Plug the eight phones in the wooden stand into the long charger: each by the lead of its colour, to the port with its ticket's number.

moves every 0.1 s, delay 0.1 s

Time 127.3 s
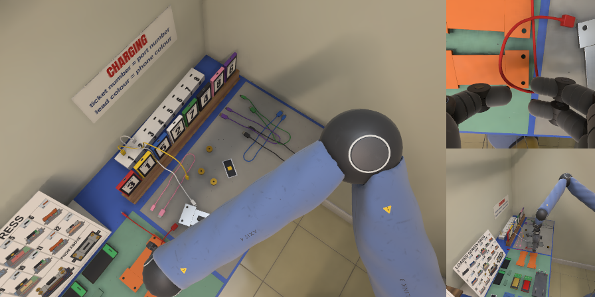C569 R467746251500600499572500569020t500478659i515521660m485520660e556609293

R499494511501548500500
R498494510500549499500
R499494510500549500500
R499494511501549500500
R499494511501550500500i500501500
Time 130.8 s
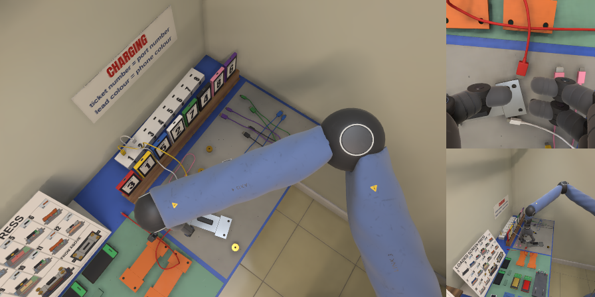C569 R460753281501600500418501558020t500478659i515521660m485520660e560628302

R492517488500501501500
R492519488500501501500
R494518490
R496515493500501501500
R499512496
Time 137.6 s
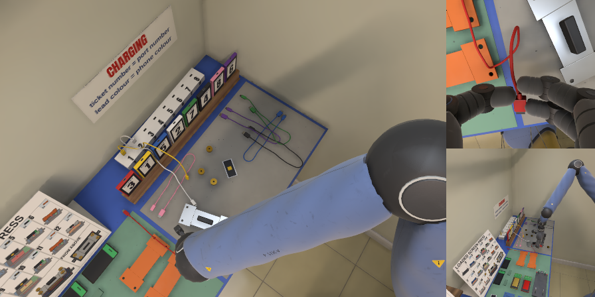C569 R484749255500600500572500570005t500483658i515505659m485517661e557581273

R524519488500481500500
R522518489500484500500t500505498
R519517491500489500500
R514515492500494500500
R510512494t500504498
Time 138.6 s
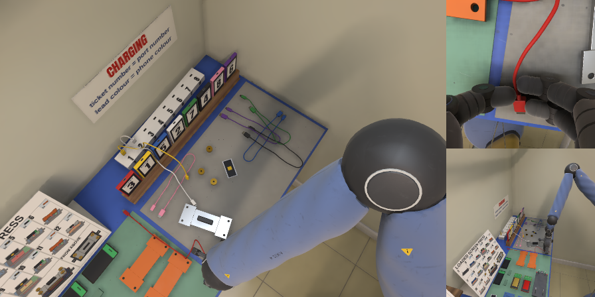C569 R498764249500600500548500588005t500483658i515504660m485516661e554587276

hold
hold
hold
hold
hold
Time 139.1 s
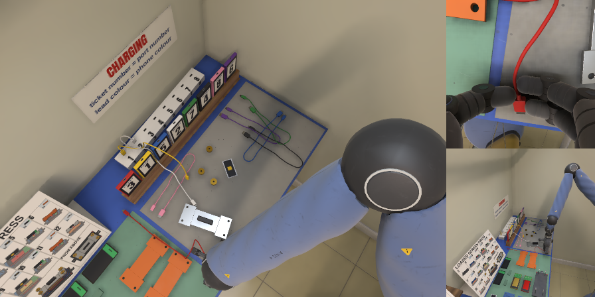C569 R497764249500600500548500588005t500483658i515504660m485516661e554587276

Rm500497499
Rt500501500i500502500m500499500
Rt500497500i500510500m500503500
Rt500494501i500516500m500505500
Rt500494501i500514500m500505499
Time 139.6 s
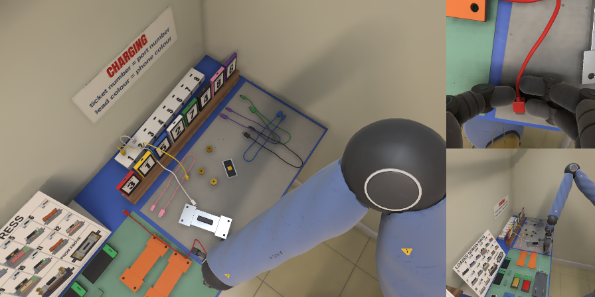C569 R497764249500600500548500588012t500481659i515513660m485518660e554587276

Rt500496500m500504500
Rm500502500
hold
hold
hold
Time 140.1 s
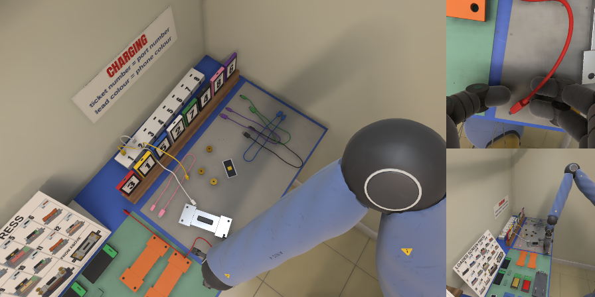C569 R497764249500600500548500588022t500477659i515521660m485521660e554587276

hold
R501494499e501498499
R501488499e505493497
R501480499e510489495
R502475499e514486495
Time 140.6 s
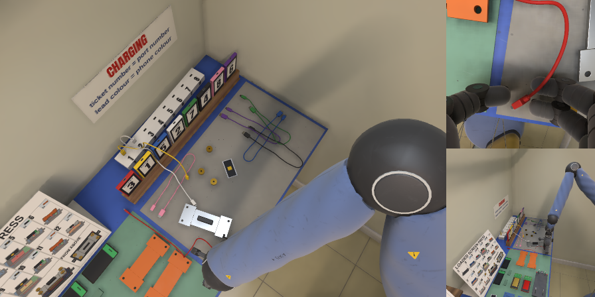C569 R498760249500600500548500588022t500477659i515521660m485521660e556584274

R510471495e526491504
R519472490e535495511
R517481491e524498508
Re506500503
hold
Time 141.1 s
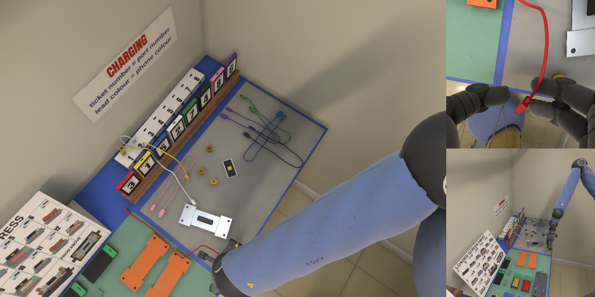C569 R503749246500600500548500588022t500477659i515521660m485521660e569579276

hold
hold
hold
hold
R501498499
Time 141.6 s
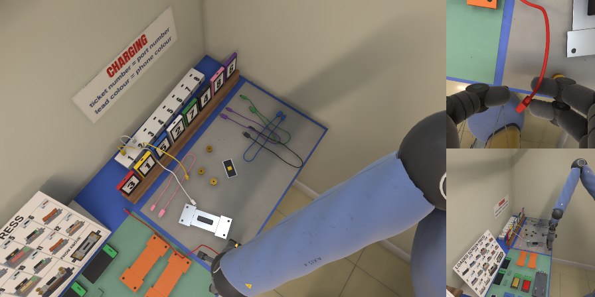C569 R503749246500600500548500588022t500477659i515521660m485521660e568579276

hold
R501499499
R499502500
R497506501
R494512502
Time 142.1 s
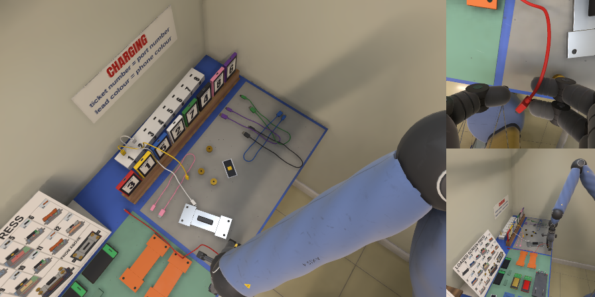C569 R502751246501600500548500588022t500477659i515521660m485521660e567581276

R492517503
R492517503
R494514502
R497509501
R499505500500500501500
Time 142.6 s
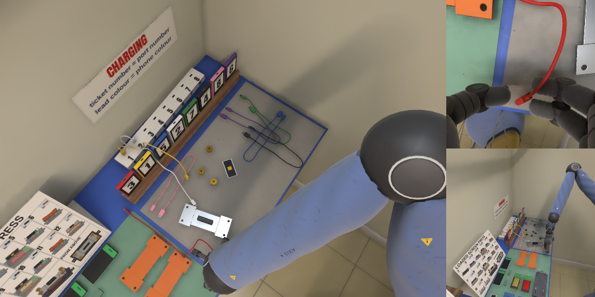C569 R498759248501600500548500588022t500477659i515521660m485521660e560588280

hold
hold
hold
hold
Rt500498500i500502500m500502500
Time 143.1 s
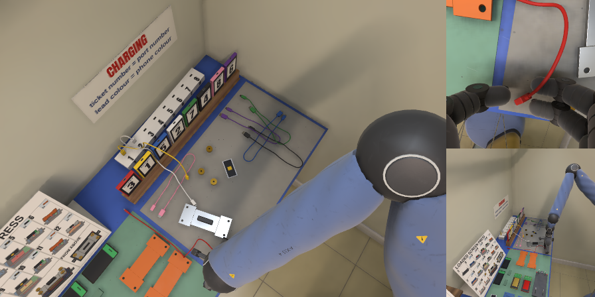C569 R498760248500600500548500588022t500477659i515521660m485521660e560588280

Rt500490501i500511500m500510500
Rt500485505i500519509m500519509
Rt500482514i500519516m500519516
Rt500478516i500521515m500522515
hold
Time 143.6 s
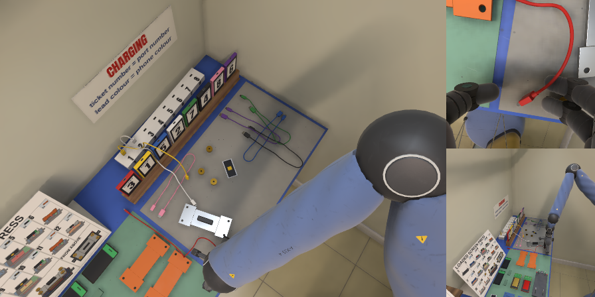C569 R498760248500600500548500588067t500455672i515545675m485545675e560589280

Ri500508503m500508503
Rt500496501
Rt500500499
Rt500500499
R501499500
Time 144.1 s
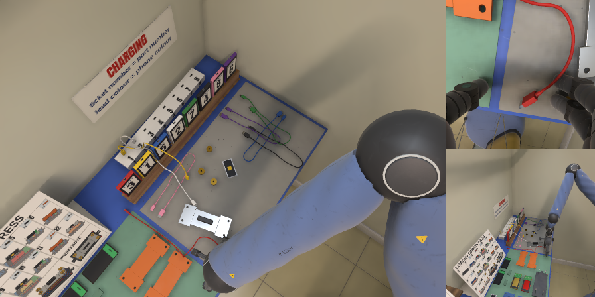C569 R498760248500600500548500588084t500446676i515552678m485552678e560588280

R502499501
R502498502
R503497502
R503496502
R502494501e502497499
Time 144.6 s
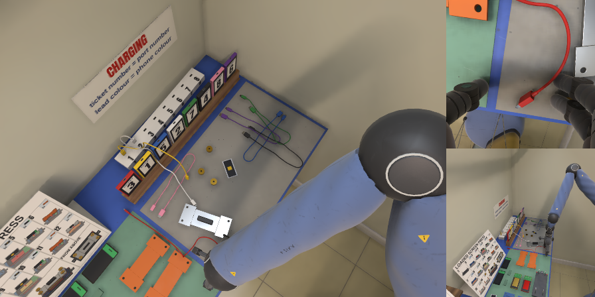C569 R499760249500600500548500588084t500446676i515552678m485552678e561588280

R502491501e503495497
R503485499e507491496
R505479497
R507473495
R509471493e522489498
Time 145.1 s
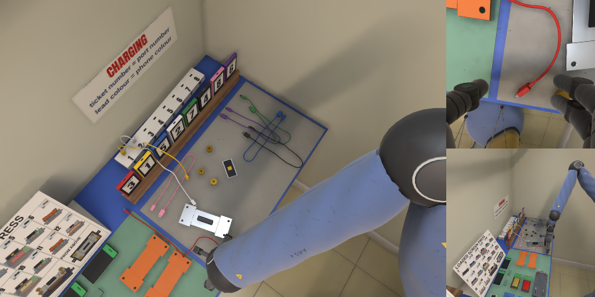C569 R500751249500600500548500588084t500446676i515552678m485553678e567581277

R506480495e517497504
R503492498e506503505
hold
hold
R501501500502508501500t500503500i500497500m500497500
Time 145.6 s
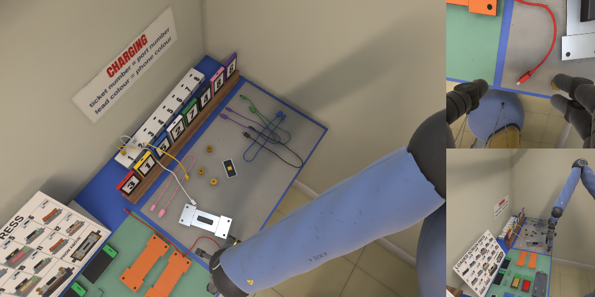C569 R501747248500600500548500588084t500446676i515552678m485553678e571580277

R502504502504518502500t500511494i500489493m500489493
R502510505505530504500t500512491i500488490m500488491
R501513508506539506500t500512488i500487485m500487485e488512506
R501512507506534506500t500512487i500488488m500488488
R501508504505525505500t500509491i500489493m500489492
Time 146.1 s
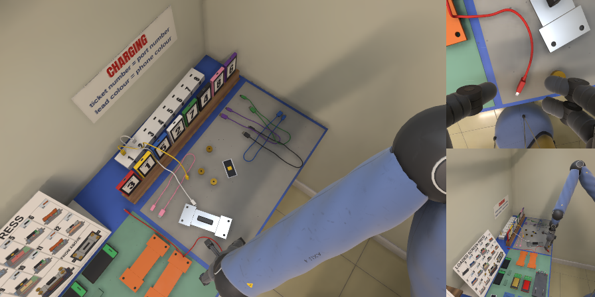C569 R502752251496599510586499552049t500463663i515534663m485535663e567583279

R501503501502514503500t500506495i500490497m500490497
Rt500503499i500494499m500494499
Rt500503500i500495500m500495500
Rt500505501i500495500m500495500
Rt500506500
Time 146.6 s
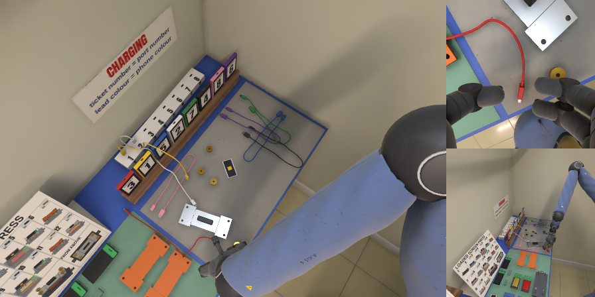C569 R502753252494599512591500541030t500471659i515524660m485524660e566584280

Rm500497500
Rt500504500
Rt500499500
Rt500501499i500498499m500498499
R502501499t500500499i500499500m500499500
R502503499t500503499i500498499m500498499
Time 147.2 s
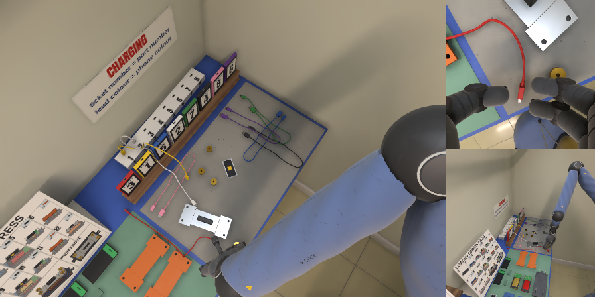C569 R502753252494599512591500541023t500475658i515521659m485520660e566585280

R501507499t500501500i500500501m500499500
R501510499t500502501m500501501
R502513499t500501501i500501501m500501501
R502514499
R501513499
